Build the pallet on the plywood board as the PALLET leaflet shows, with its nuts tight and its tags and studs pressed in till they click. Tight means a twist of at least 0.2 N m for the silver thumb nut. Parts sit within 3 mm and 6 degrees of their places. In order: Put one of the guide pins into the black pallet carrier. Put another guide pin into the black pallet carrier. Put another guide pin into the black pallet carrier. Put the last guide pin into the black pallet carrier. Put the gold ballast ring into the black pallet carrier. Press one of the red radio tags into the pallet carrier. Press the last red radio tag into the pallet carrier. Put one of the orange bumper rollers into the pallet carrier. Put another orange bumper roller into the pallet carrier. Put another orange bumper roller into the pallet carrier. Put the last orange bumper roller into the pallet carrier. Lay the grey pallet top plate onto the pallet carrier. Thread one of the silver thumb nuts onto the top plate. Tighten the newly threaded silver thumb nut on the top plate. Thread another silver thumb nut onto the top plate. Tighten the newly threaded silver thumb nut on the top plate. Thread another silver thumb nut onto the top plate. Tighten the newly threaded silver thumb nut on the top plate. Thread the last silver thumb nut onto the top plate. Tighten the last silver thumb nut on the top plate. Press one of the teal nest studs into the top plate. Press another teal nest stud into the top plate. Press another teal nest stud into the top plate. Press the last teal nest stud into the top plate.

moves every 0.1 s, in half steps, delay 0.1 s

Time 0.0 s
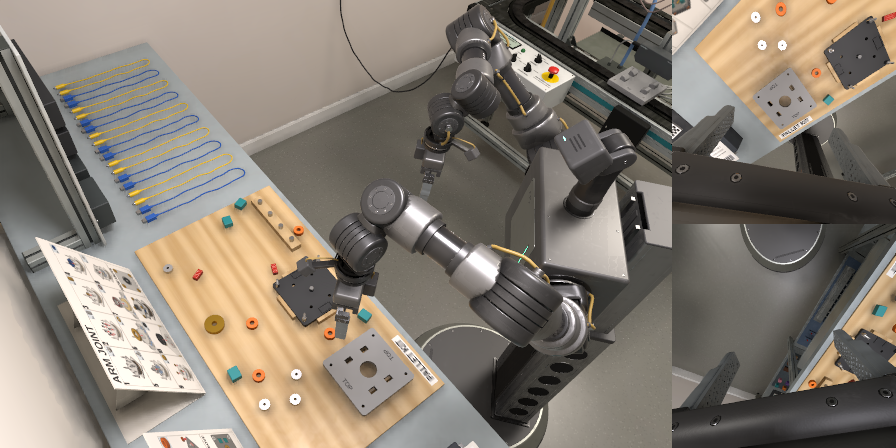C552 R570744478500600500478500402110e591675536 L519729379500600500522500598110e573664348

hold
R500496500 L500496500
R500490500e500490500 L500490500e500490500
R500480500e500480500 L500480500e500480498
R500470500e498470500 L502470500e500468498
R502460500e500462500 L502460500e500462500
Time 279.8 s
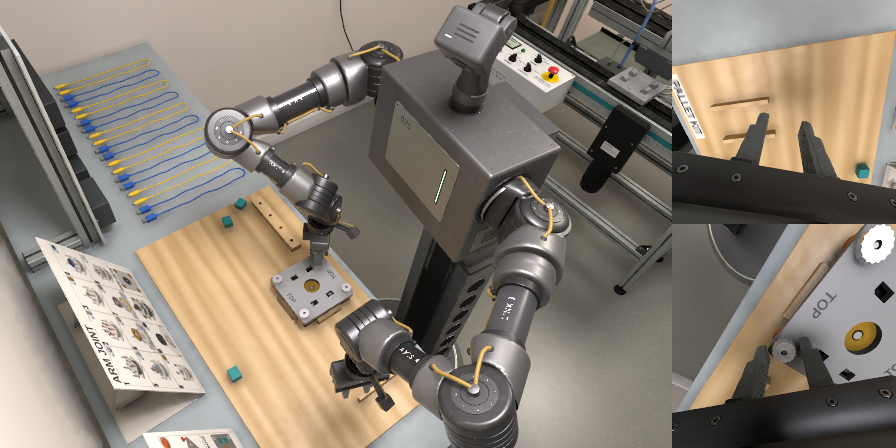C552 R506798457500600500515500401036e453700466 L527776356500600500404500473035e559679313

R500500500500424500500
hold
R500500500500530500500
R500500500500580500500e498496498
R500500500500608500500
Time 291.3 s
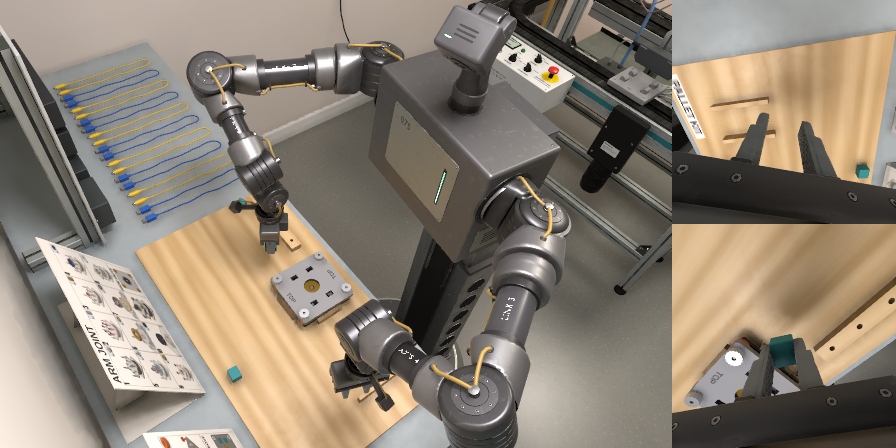C552 R476789454500600500487500599024e442689494 L527776356500600500404500473035e559680313

R539500462500462500500
R539500462500460500500
R539500462500460500500
R539500462500462500500
R537502464500464498500
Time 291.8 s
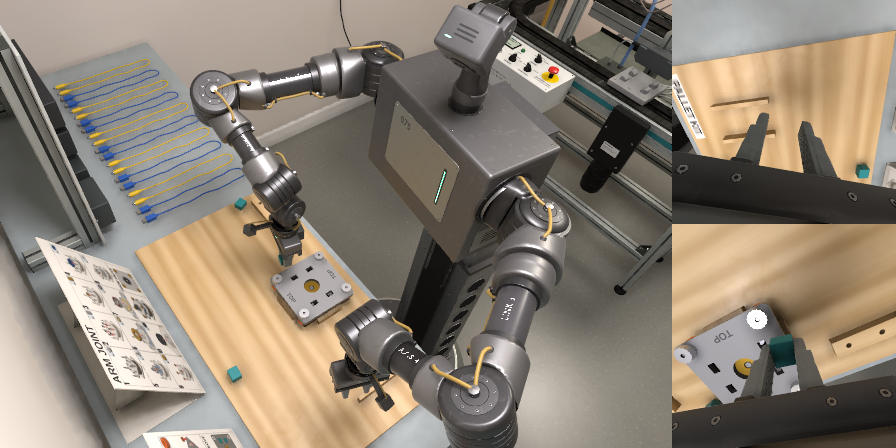C552 R486789444500600500454500589024e446690479 L526776356500600500404500473035e559680313

R530520471500472498500
R519538481498480500500
R509536493e510522482
R502518498e507510491
R500506500500500500500
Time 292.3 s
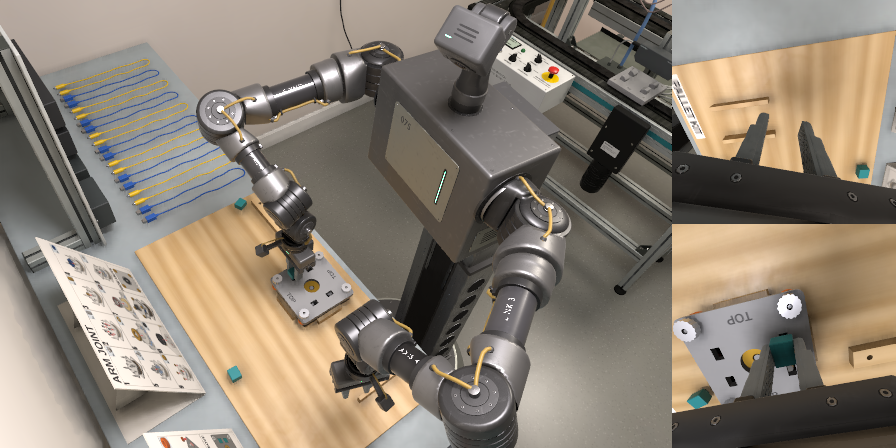C552 R491795440500600499441500581024e449695473 L526776356500600500404500473035e559680313

hold
hold
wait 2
R500502500
R500506500
R500510500
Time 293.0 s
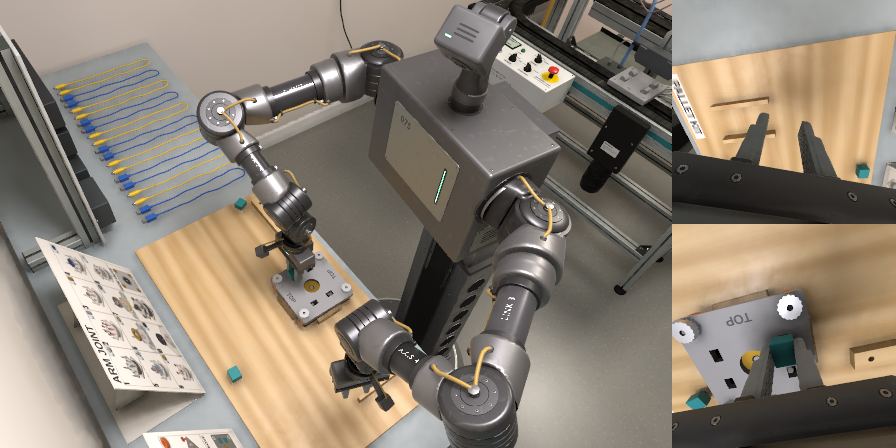C552 R491796440500600500441500580024e449696473 L527776356500600500404500473035e559680313

R500512500
R500512500
R500512500
R500512502
R500508502
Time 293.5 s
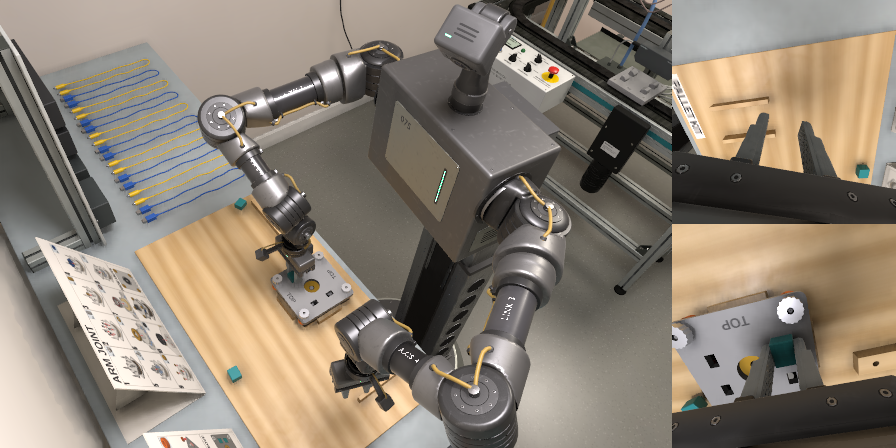C552 R491798440500600500441500580024e450698473 L526776356500600500404500473035e559680313

hold
hold
R500502500500498500514
R500500500
hold
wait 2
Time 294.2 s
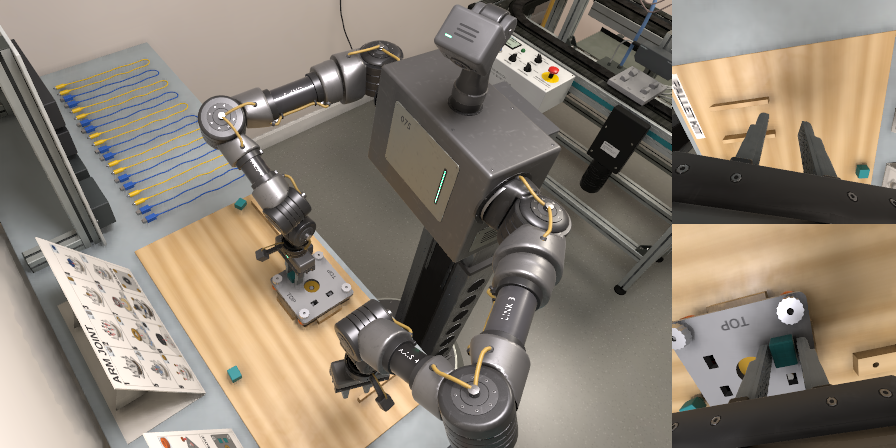C552 R491799440500600500440500580038e450698473 L526776356500600500404500473035e559680313

R500496502
R499480504
R494464511
R477460536500494500500
R459468565500488500503
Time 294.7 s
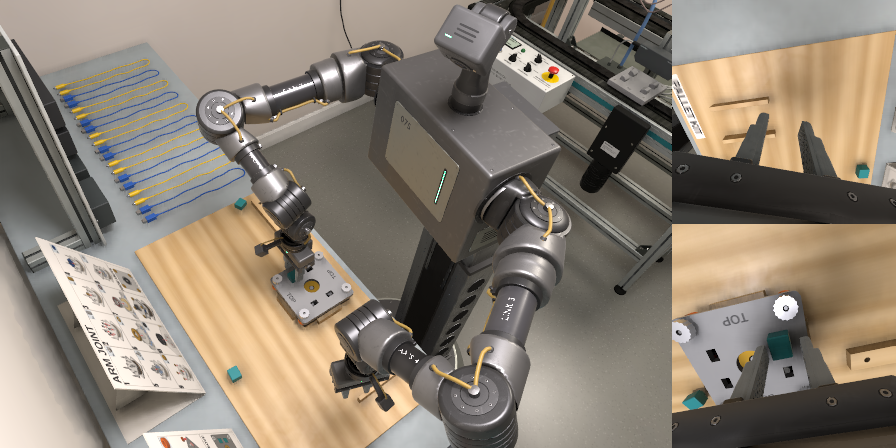C552 R489793443500600500439500579038e448694476 L527776356500600500404500473035e559680313

R446482587500484500500
R439494596500482498500e473482617
R437500598502482498500e478484624 Le500498500
R439500598502482500500e484488630
R439498596500482502500e495488632
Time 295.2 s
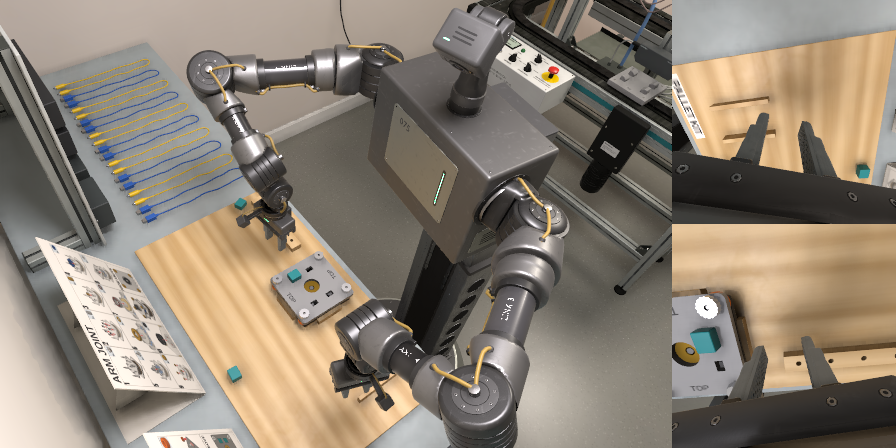C552 R474790466500600500428500569041e441689506 L526776356500600500404500473035e559679313

R441502597500482500500
R439500596500482500500e516506641
R439500596500482500503
R439500598500482500500
R437500594500482502500
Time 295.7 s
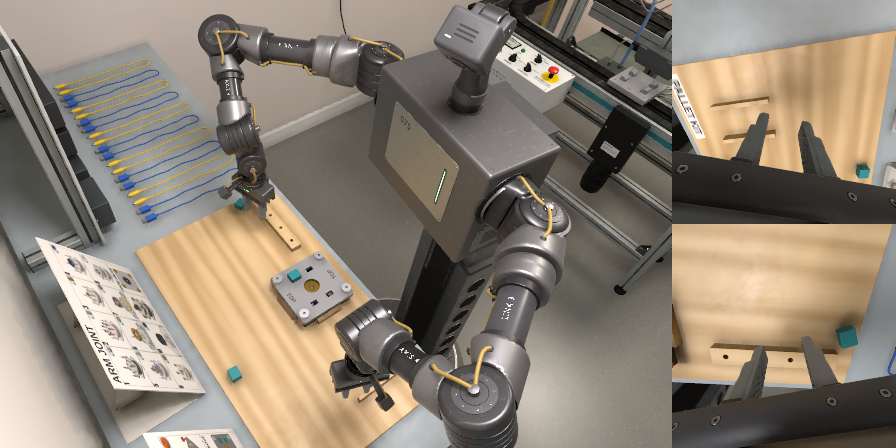C552 R460791488500600500418501558043e443689534 L526776356500600500404500473035e559680313

R442512589500484502500
R449524578500486500500e538518579
R469536553502490500500
R487540524
R496528503
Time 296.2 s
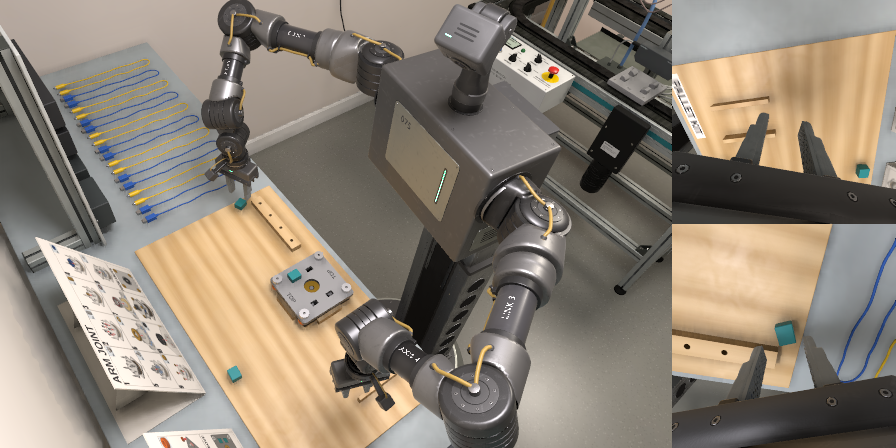C552 R448797507500600500412500548044e452692556 L526776357500600500404500473035e559680313

hold
hold
hold
hold
R500518500
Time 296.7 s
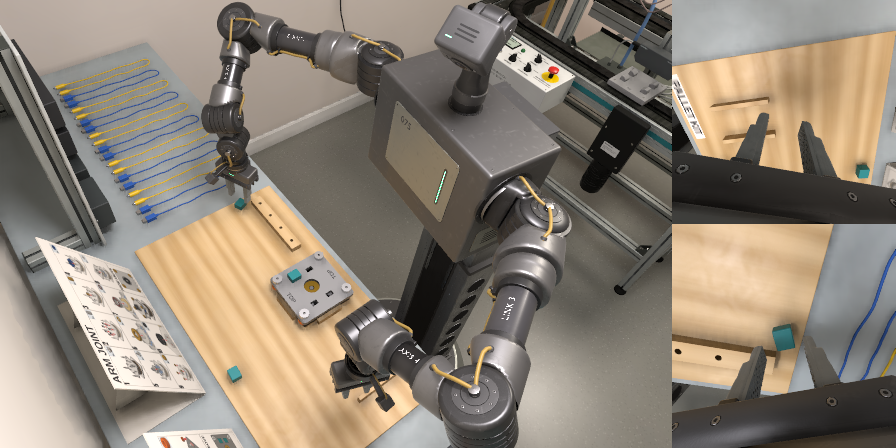C552 R448798506500600500412500548044e452693556 L527776356500600500404500473035e559680313

R502536500
R502544498
R500540500498500500500
R500526500
hold
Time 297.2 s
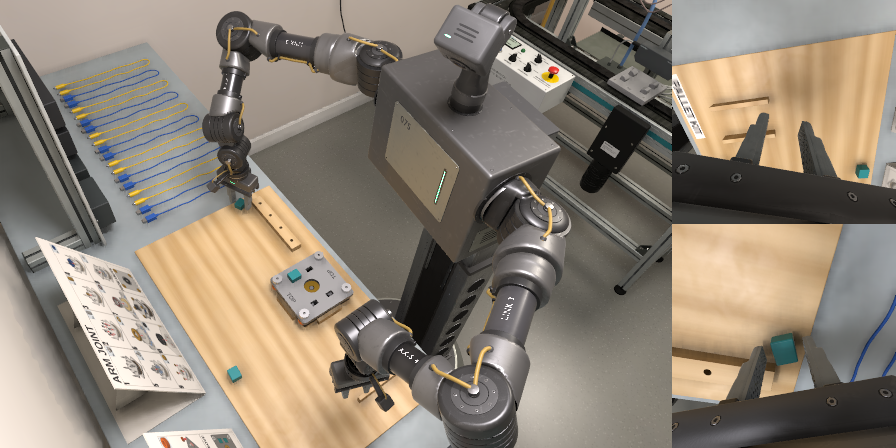C552 R448808506500600500412500548044e451698554 L526776356500600500404500473035e559680313

hold
R502498500500500500460
R500500500500500500460
R500500500500500500460
R500500500500500500460
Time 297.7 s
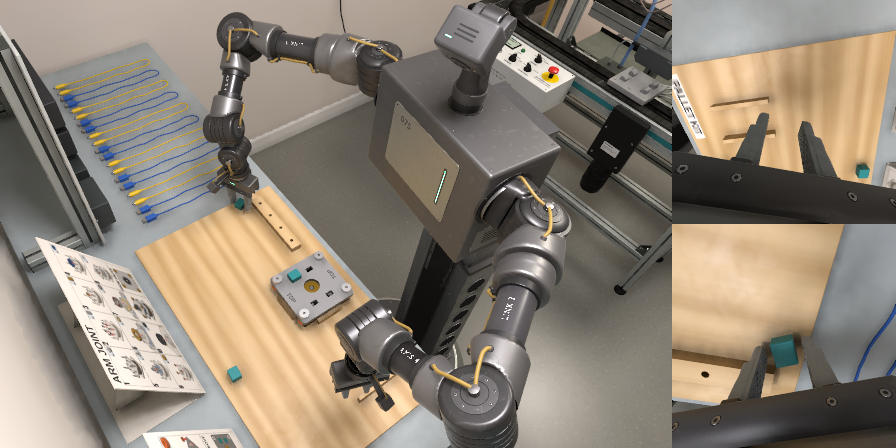C552 R448808506500600500412500548034e451698554 L527776356500600500404500473035e559680313

hold
hold
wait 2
R500478500
R502454500
R509426491500502500500
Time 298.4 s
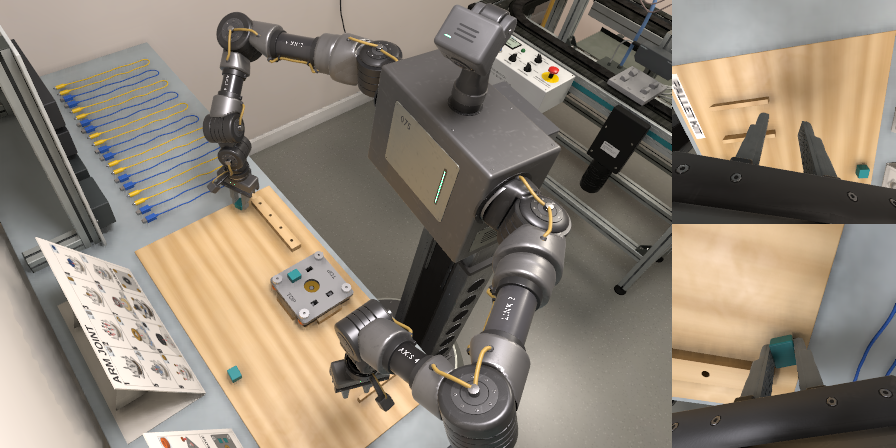C552 R448805506500600499412500548024e452696555 L526776356500600500404500473035e559680313

R521412479502506500500
R541428452502510500500e479462467
R562456428502514500500
R574482414502518500500
R578494410502518498500
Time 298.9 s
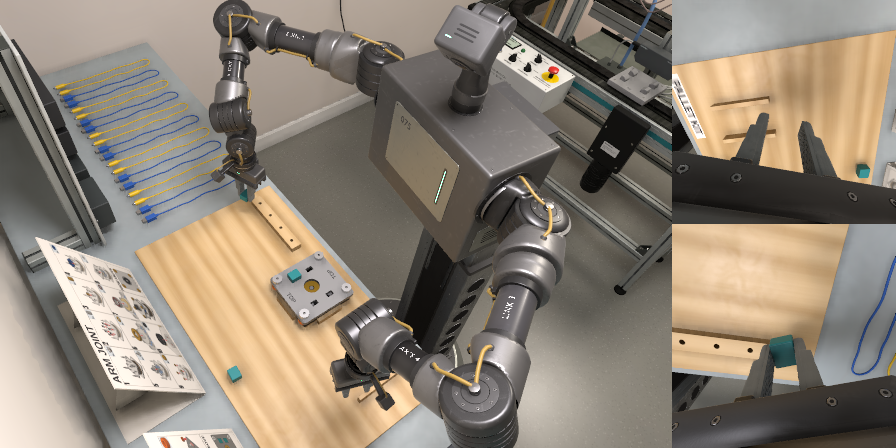C552 R458789496499600500416499555024e446690544 L527776356500600500404500473035e559680313

R578500410500518498500
R580500410500518500500
R580500412500520500500e482512351
R580500410500520500500e492510348
R578500410498518500500e506510350
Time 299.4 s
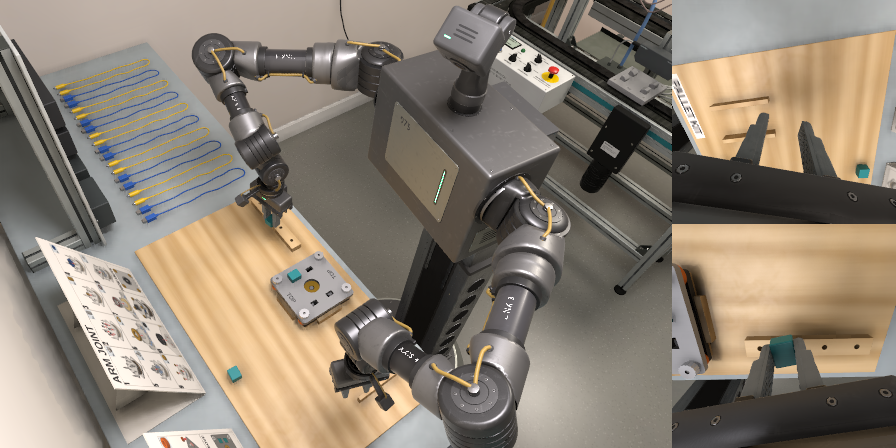C552 R477789473500600501427499568024e441694509 L526776356500600500404500473035e559680313

R578500410500518500500
R578500410500518498500
R576502414500518498500e544492356
R557522435498514500500e541502391
R538538458500510500500e531522433
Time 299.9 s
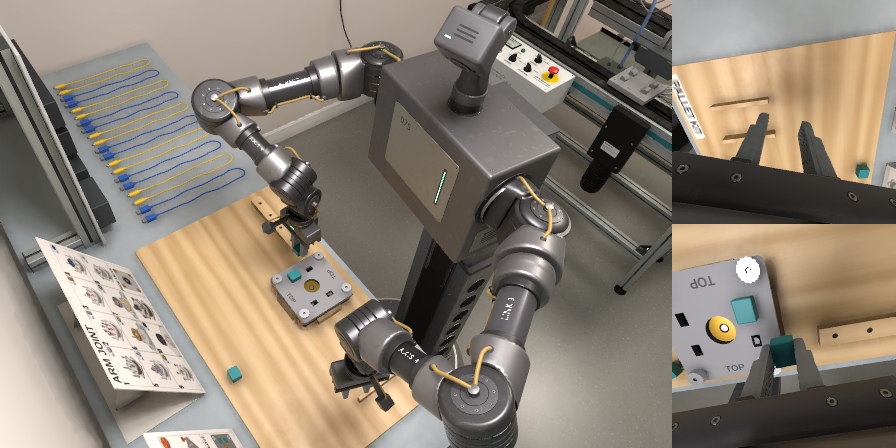C552 R497789451500600500438500578024e449695473 L526776356500600500404500473035e559680313

R517534481
R503520495
R498508502498500500500
hold
hold
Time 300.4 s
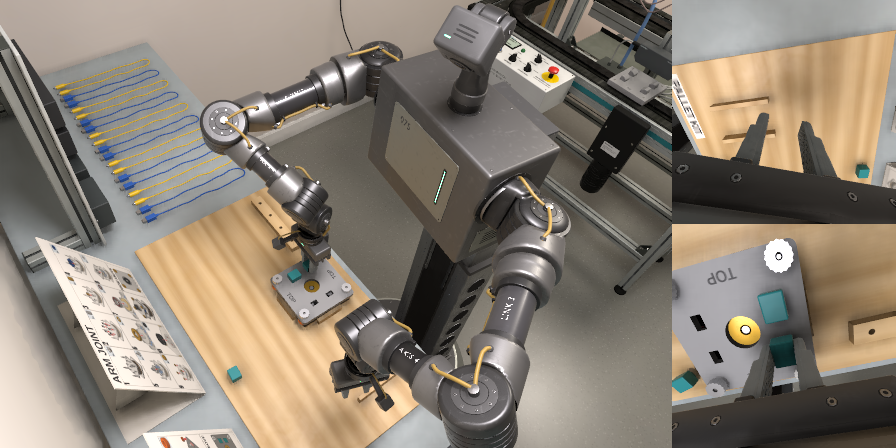C552 R500796447500600500440500580024e451699470 L526776356500600500404500473035e559680313

hold
hold
hold
R500502500
R500504500
